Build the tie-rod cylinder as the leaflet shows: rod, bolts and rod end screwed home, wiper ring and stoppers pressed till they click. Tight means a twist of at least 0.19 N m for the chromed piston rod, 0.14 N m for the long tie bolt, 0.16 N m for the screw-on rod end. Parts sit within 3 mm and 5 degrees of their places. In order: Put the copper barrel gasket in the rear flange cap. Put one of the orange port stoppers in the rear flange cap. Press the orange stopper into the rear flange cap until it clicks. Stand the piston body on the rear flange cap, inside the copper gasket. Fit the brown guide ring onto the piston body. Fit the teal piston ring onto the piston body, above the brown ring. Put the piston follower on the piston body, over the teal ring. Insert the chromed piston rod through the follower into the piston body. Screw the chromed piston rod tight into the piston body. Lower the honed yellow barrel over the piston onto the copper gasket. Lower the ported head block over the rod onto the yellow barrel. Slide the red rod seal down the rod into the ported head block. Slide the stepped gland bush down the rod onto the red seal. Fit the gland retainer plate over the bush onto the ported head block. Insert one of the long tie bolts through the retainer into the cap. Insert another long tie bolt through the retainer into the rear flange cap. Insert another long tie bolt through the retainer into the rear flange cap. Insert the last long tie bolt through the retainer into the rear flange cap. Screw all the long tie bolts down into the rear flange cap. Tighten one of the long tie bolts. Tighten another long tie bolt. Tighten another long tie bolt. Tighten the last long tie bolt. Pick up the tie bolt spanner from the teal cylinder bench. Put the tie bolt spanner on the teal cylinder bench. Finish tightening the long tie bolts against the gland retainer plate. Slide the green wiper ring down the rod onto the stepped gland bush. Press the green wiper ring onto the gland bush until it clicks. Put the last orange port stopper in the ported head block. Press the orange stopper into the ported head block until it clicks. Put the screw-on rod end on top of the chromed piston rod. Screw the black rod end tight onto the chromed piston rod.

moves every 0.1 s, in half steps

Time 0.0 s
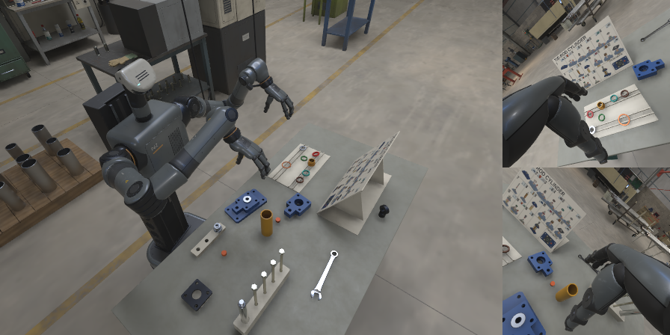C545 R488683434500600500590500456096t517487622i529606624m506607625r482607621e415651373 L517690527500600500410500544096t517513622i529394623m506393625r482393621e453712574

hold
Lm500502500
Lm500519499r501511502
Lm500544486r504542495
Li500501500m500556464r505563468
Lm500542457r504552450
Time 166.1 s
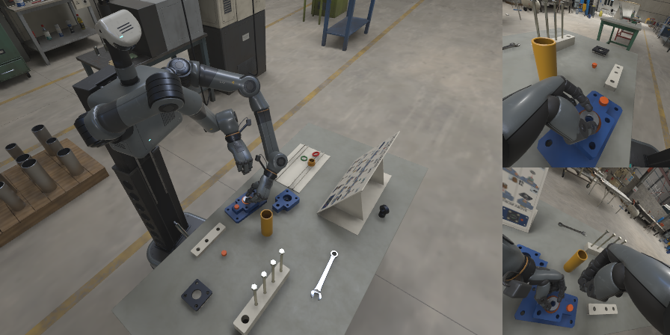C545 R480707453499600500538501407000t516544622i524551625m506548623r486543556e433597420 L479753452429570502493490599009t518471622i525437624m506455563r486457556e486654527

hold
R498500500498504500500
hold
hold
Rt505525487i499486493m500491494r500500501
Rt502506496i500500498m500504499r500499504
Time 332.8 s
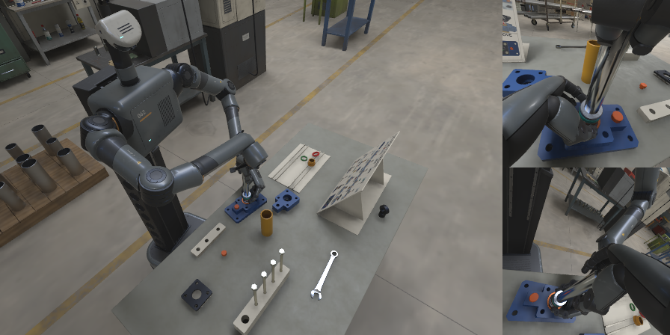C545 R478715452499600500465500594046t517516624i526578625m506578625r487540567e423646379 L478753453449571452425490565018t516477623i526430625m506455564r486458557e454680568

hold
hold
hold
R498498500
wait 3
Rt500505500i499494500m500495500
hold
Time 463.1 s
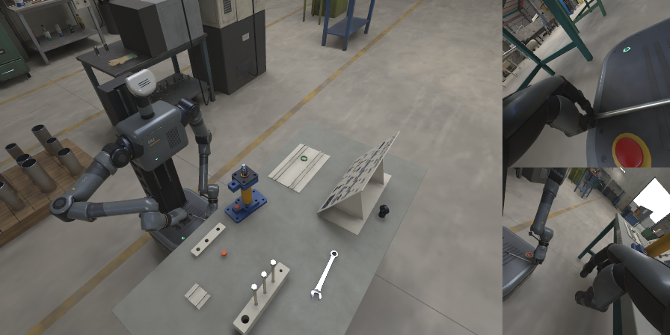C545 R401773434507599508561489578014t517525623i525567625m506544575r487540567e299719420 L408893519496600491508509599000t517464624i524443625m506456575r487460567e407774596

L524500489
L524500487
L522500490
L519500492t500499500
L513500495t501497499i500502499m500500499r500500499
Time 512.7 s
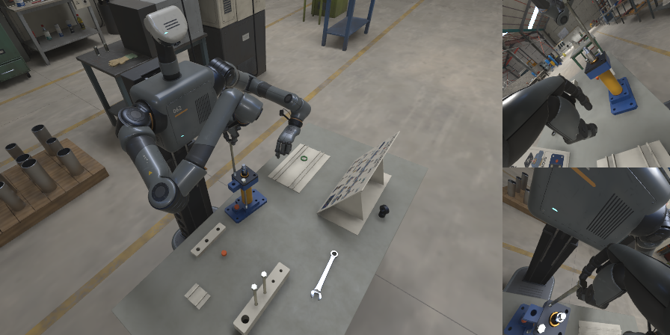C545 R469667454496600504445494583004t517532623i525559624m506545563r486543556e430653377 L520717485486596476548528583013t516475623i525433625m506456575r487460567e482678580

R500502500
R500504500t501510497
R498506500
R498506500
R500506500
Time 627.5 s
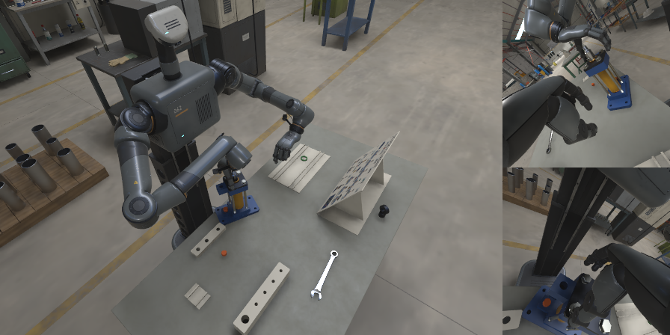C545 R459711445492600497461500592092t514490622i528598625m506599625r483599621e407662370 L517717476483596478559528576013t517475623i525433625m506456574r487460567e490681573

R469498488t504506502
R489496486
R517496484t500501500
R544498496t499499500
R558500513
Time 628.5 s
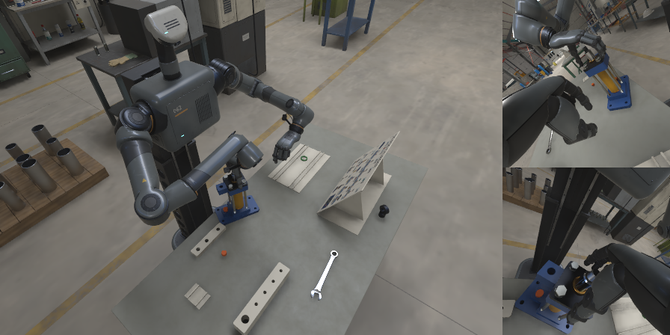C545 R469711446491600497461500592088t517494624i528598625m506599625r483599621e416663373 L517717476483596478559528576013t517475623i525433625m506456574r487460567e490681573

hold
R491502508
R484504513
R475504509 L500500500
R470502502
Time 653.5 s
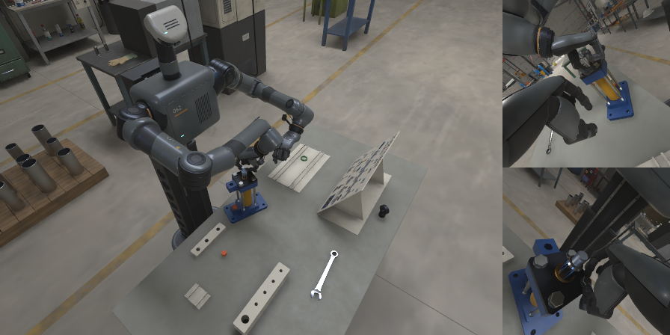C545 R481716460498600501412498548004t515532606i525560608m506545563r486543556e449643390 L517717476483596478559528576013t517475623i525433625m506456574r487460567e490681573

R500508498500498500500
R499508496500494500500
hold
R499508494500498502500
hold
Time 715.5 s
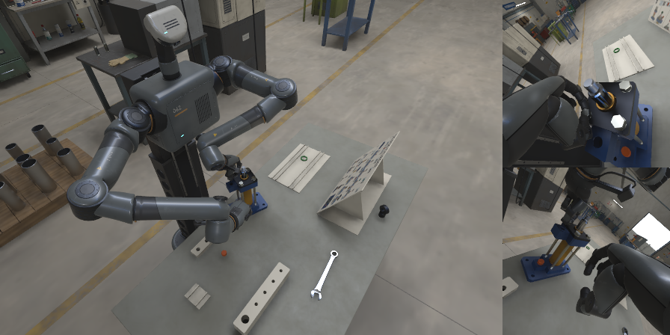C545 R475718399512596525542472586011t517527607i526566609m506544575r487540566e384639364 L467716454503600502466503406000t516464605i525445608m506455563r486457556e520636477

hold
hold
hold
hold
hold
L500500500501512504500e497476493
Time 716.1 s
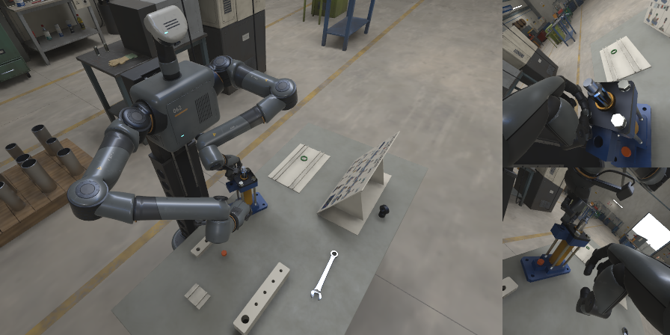C545 R475718399512596525542472586011t517527607i526566609m506544575r487540566e384639364 L467716454504600502464503407000t516464605i525445607m506455563r486457556e520636477

L500500500501526504500e486460480
L500502500503530504500
L500502500503528504500
L500502500501518504500
L500502500501508504500t503488496
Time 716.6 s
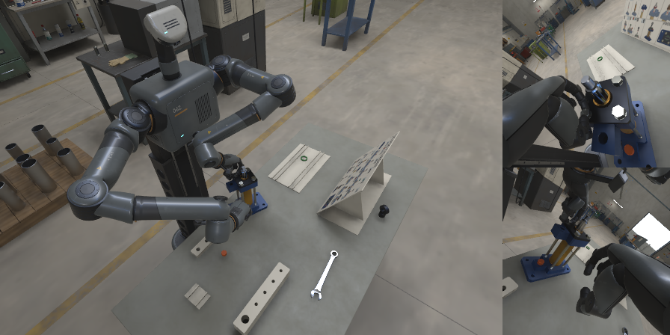C545 R475718400512596525542472586011t517527607i526566609m506544575r487540566e384639364 L467716454504600501445503416000t516464605i525445607m506455563r486457556e517630473

hold
hold
hold
L498500500501498504500t503495499i500505497m500501503r500501503
L498496500501496504500t501502502i500498501m500501505r500502504
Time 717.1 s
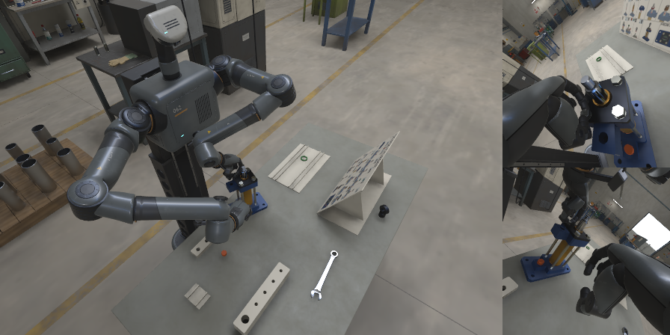C545 R475718399512596525542472586011t517527607i526566609m506544575r487540566e384639364 L467716454504600501445503417000t515464605i525445608m506455564r486458557e517630473

L498494500503496504500t501506502i500494501m500500506r500501505
L500492500503490504500t501509504i501492501m500500506r500501505
Re500500500 L500492500503460504500t502507503i501493501m500500505r500501505e513500516
L498492500500426502500t501503501m500500504r500501504e521506524
L498496498500410500500t501501500m500500503r500500503e529512535
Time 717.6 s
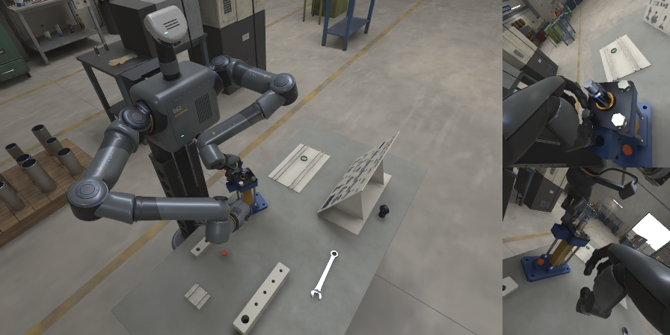C545 R475718399512596525542472586011t517527607i526566609m506544575r487540566e384639364 L467715454501600502472502404010t517472608i526435609m506456573r487460565e520631477

L500500498500406500500r500500502
L501502496500406502500e535506552
L501502496500414502500m500500501
L502502500502446500500
L500502502
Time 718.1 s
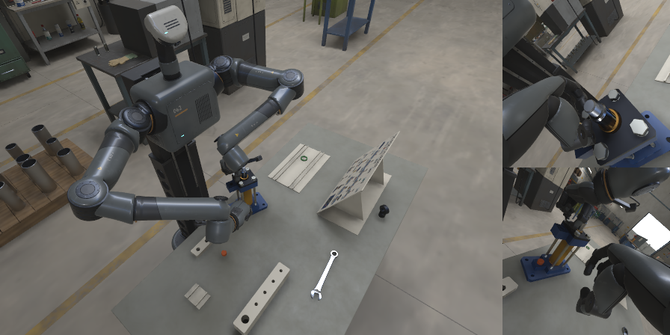C545 R475718399512596525542472586011t517527607i526566609m506544575r487540566e384639364 L467715453500600503546502411010t517472608i526435609m506456575r487460566e527633489

L500502498
L500502498498500500500
L500502500
hold
hold
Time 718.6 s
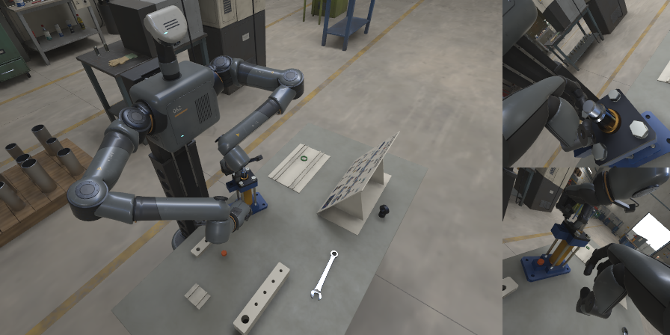C545 R475718399512596525542472586011t517527607i526566609m506544575r487540566e384639364 L467716453500600502547502412010t517472607i526435609m506456575r487460566e527633489

hold
hold
hold
hold
Lt500495500i500505500
hold
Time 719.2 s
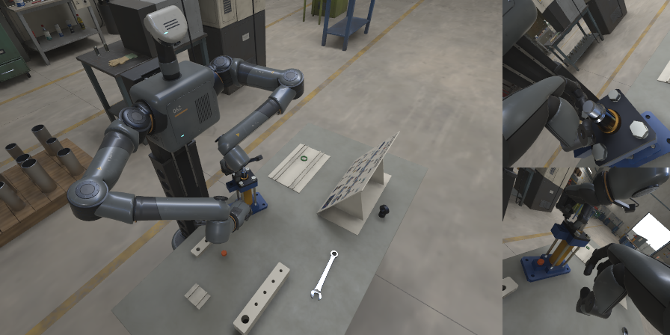C545 R475718399512596525542472586011t517527607i526566609m506544575r487540566e384639364 L467716453500600502547502412010t517472607i526435609m506456575r487460566e527633489

Li500505500
L500502500i500505500
L500502500500506500500i499505500
L498504500500522500500i500501499
L500504498500526500500t501501500i500501499
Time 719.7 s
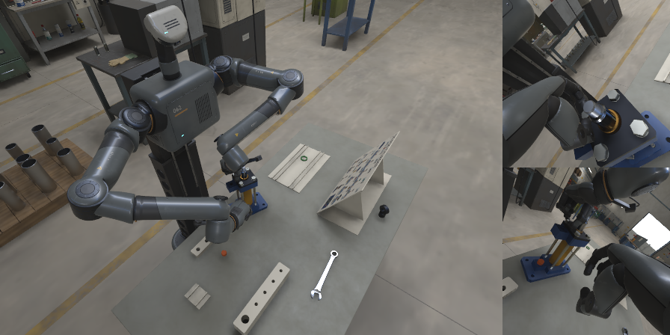C545 R475718400512596525542472586011t517527607i526566609m506544575r487540566e384639364 L467715453500600502540502409004t517469608i525440610m506456575r487460566e527633488

L500504498t501495498i499507497m500500499r500500499
L500502500500504500500t502489496i499513494m500500497r500500497
Lt502485493i499516491
Lt502487495i499513493m500500497r500500497
Lm500500497r500500497
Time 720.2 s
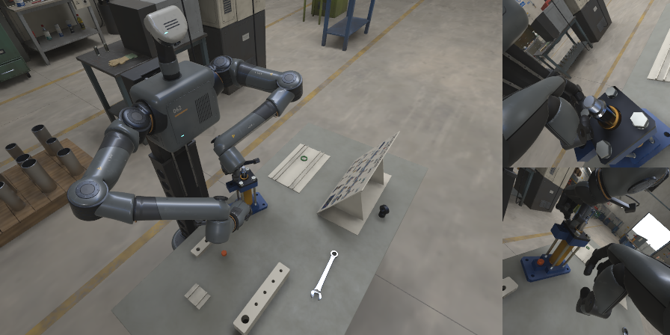C545 R475718399512596525542472586011t517527607i526566609m506544575r487540566e384639364 L467716453501600503534502406000t517465605i525445607m506456572r487460563e526634486

L500498500500510502500m500500497
L500498500501524504500t502489496m500500497r500500497
L500498500499534504500i499513493m500500497r500500497
L500498502498536502500m500500497e490490482
L500498500498524502500t503489496m500500497r500499498
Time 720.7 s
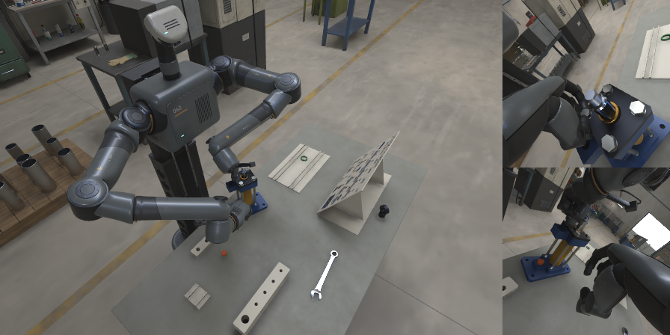C545 R475718399512596525542472586011t517527607i526566609m506544575r487540566e384639364 L467716454502600503514502401000t516465605i525445607m506456567r487460559e523633482

L500500500501510504500t503488496m500500497r500499498
hold
L500500500499502504500m500499498r500499499
hold
Lr500498499
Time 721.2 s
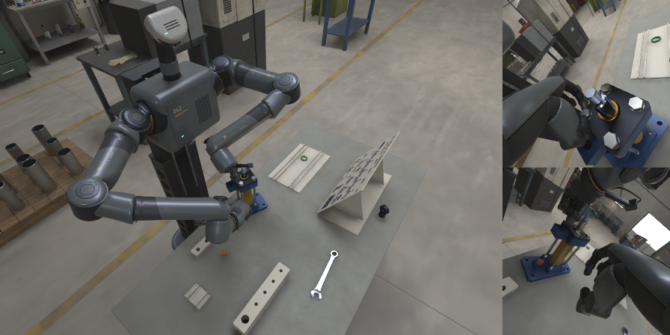C545 R475718399512596525542472586011t517527607i526566609m506544575r487540566e384639364 L467716454503600503509502400000t516464605i525445607m506455564r487458557e523633481

hold
hold
L500500500501514504500
L500500500501530504500
L500500502499534504500
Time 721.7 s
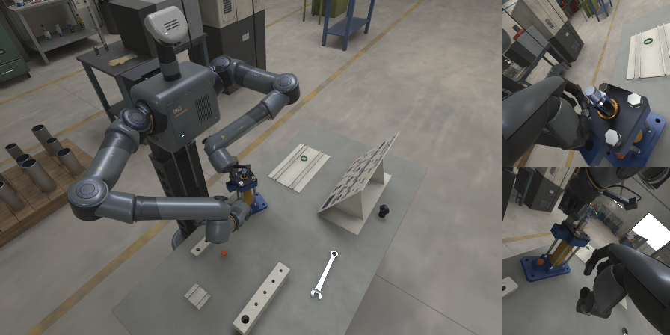C545 R475718399512596525542472586011t517527607i526566609m506544575r487540566e384639364 L467716454503600503499503400000t516464605i525445608m506455563r486457556e522633479

L500500502499534504500
L500500500501522504500
L500500500
hold
hold
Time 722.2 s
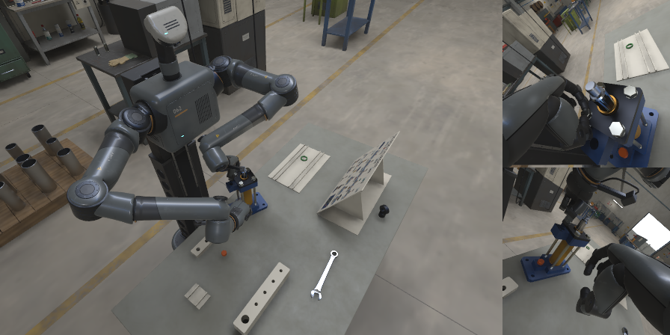C545 R475718399512596525542472586011t517527607i526566609m506544575r487540566e384639364 L467716454504600502483503402000t516464605i525445608m506455563r486457556e520632477

hold
hold
L500500500501514506500
L502500502501528506500
L502502502501536504500
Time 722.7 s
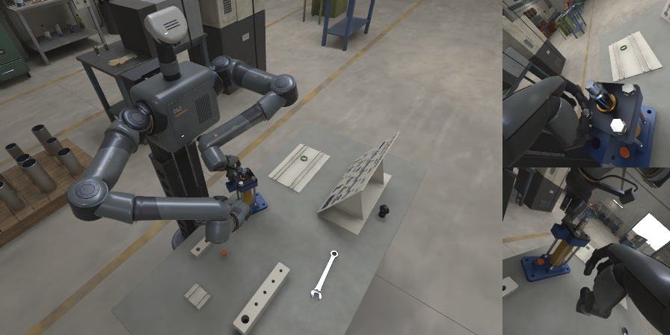C545 R475718399512596525542472586011t517527607i526566609m506544575r487540566e384639364 L467716454503600502473503404000t516464605i525445608m506455563r486457556e519632476

L502502502501534504500
L502502500501522504500
hold
hold
hold
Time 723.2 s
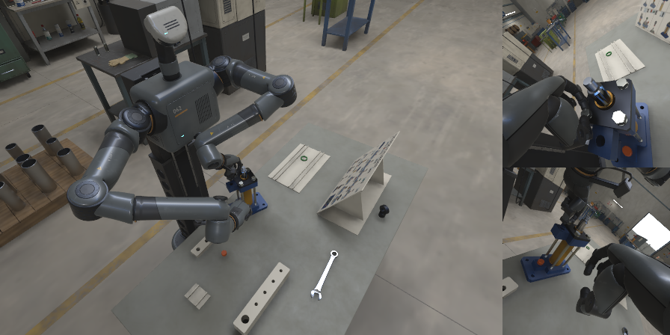C545 R475718399512596525542472586011t517527607i526566609m506544575r487540566e384639364 L467716454504600501458503409000t516465605i525445608m506455563r486457556e518631474

L500500500
hold
hold
L500502500503508506500e500494500
L502502502503518504500
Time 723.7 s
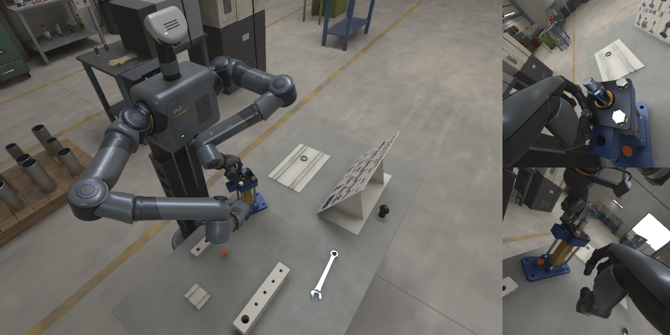C545 R475717399512596525542472586011t517527607i526566609m506544575r487540566e384639364 L467716454504600502456503410000t516464605i525445608m506455563r486457556e518631474

L502502502501522504500
L502502500501520504500
hold
hold
L500502500503502504500
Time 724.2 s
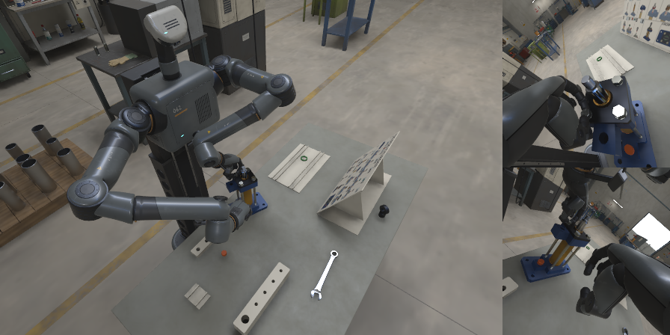C545 R475718400512596525542472586011t517527607i526566609m506544575r487540566e384639364 L467716454504600501445503416000t516464605i525445608m506455563r486457556e517630473

hold
hold
L500500500t502492498i499508496m500500502r500501502
L500498500t501498500i500501499m500501504r500502504
L500494500501498506500t501503502i501496501m500501505r500501505
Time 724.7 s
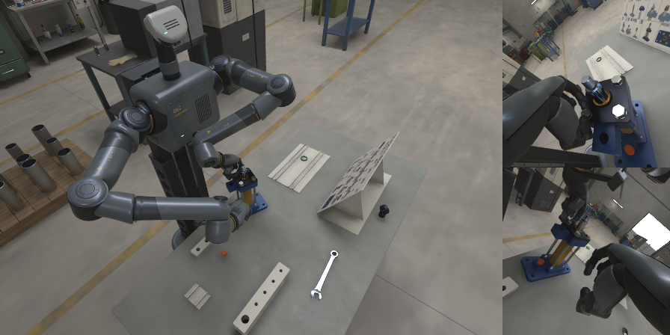C545 R475718399512596525542472586011t517527607i526566609m506544575r487540566e384639364 L467716454504600501444503417000t516465605i525445608m506455564r486457557e517630473

L500492500501492504500t501507502i501493501m500501505r500501505
L498492500501468504500t501508502i501492501m500500506r500501505
L498492500502440502500t501505502m500500505r500501504
L498494500502424502500t500502501m500500504r500501503
L500500498500422502500r500500502e525508534
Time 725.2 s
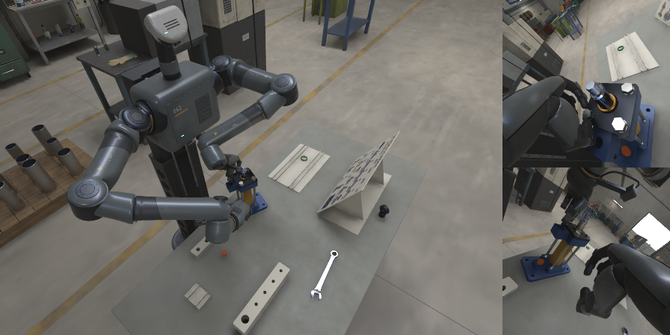C545 R475717399512596525542472586011t517527607i526566609m506544575r487540566e384639364 L467715454502600502480502402010t517473607i526436609m506456573r487459565e520632478

L499502496500422502500
L499500496500424502500m500500501r500500501
L502500498500424500500
L502500498500430500500e525498546
L500500498500456502500
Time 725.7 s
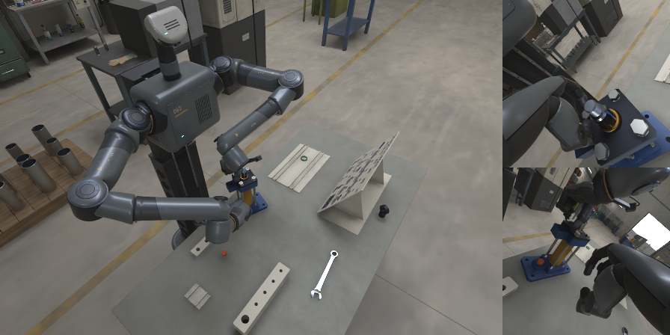C545 R475718399512596525542472586011t517527607i526566609m506544575r487540566e384639364 L467715453500600502549502413010t517472608i526435609m506456575r487460566e527633490

L500502500
L500504500
hold
hold
hold
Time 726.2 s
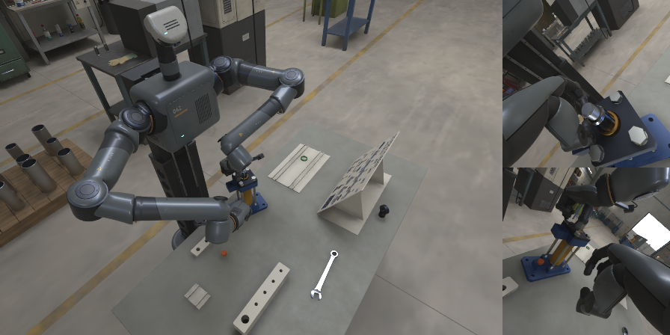C545 R475718399512596525542472586011t517527607i526566609m506544575r487540566e384639364 L467716453499600502555502416010t517472607i526435609m506456575r487460566e528633491

Lt500499500i500501500
Lt501495500i500505500
L500502500
Lt500496500i499505500
Li500505500
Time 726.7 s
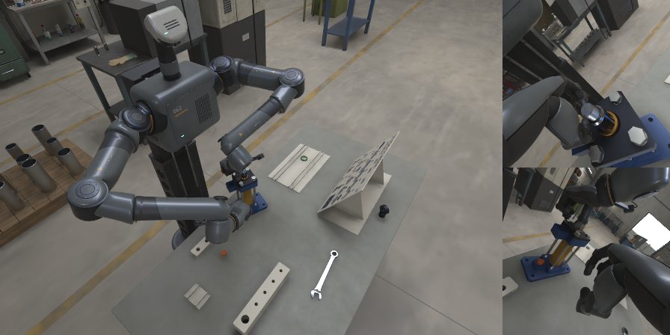C545 R475718399512596525542472586011t517527607i526566609m506544575r487540566e384639364 L467716453499600502554502416005t517469607i525439609m506456575r487460566e528633491

Li500501500
Lt501499499i500504498
Lt502492497i499510495m500500497r500500497
L498502498t503486494i499515492
Lt503486494i499515492m500500497r500500497
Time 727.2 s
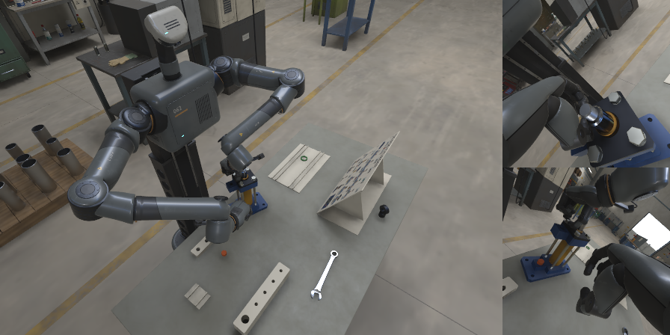C545 R475718399512596525542472586011t517527607i526566609m506544575r487540566e384639364 L467716453499600502554502416001t517467606i525444607m506456573r487460564e528633491

Lt503487495m500500497r500500497
L495500497500510500500t503489496m500500497r500500497
L495498497498526502500i499511495m500500497r500500497
L495498497498524502500m500500497r500500497
Lm500500497
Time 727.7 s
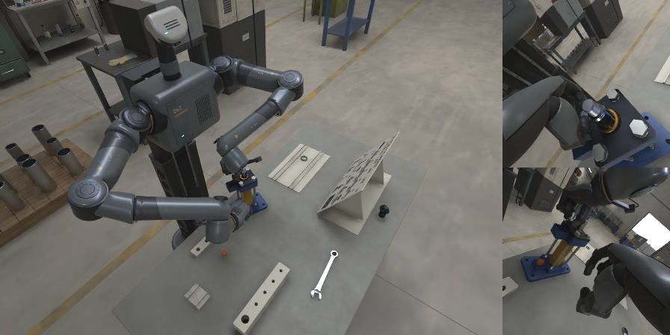C545 R475718399512596525542472586011t517527607i526566609m506544575r487540566e384639364 L467716453501600504543503410000t516465605i525445607m506456568r487460559e526634488

Lt503488496i499512494m500500497r500499497
L500500498m500500497
L500500498496502503500t503488495i499513493
L500500498496512503500m500499498r500499499
L498500498498526502500
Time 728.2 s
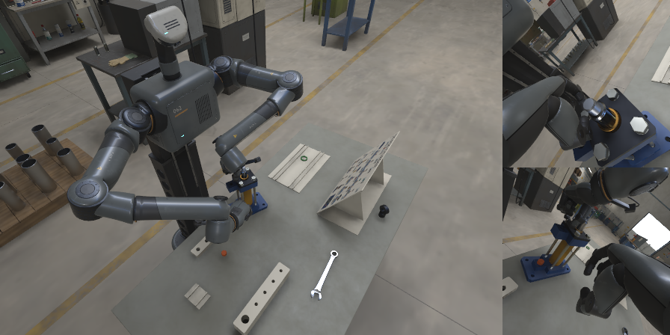C545 R475718400512596525542472586011t517527607i526566609m506544575r487540566e384639364 L467716453501600504538503407000t516465605i525445607m506456564r487458557e526634487

L498502500498534502500r500499499
L500502500499536504500
L502502500499526504500e494496489
hold
Lt505490496i499513493
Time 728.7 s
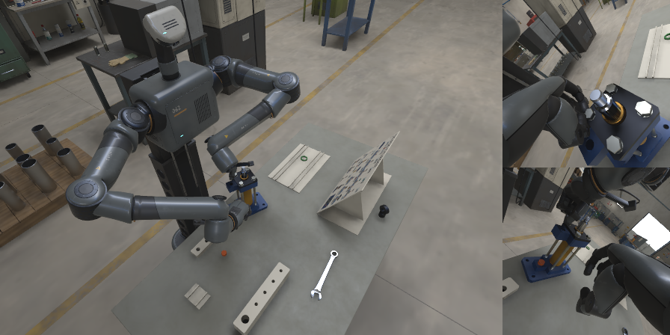C545 R474717400512596525542472586011t517527607i526566609m506544575r487540566e384639364 L465716454501600503518502402000t514457602i524447607m506455563r486457556e524633482

Lt505492498i499512494
L515502491500500502500t505495500i499513493
Lt505496500i499511494
L510500488t505499501i499508495r500500501
L506500489500496500500t503509504i500498499m500501504r500501504
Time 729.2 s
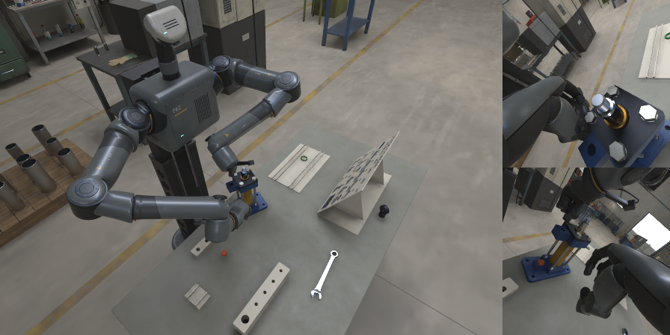C545 R475717400512596525542472586011t517527607i526566609m506544575r487540566e384639364 L465716455501600502517502402000t514448600i524454606m506455563r486457556e524633483

L504496489t501519507i501486503m500500506r500501505
L504492489502496502500t503523507i502482503m500502508r500503507
L504486491502494502500t503519505i501486502m500501508r500502507
L507488497502492500500t504511503m500500506r500501505
L506490499500490500500t502504500m500499503
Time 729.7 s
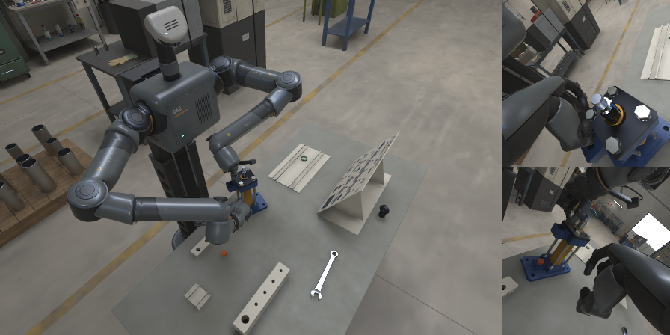C545 R475718399512596525543472586011t517527607i526566609m506544575r487540566e384639364 L466714453501600502522502403009t516472608i526435609m506457574r487460566e525632484

L506490499500490500500
L506494497500492502500r500500501
hold
hold
hold
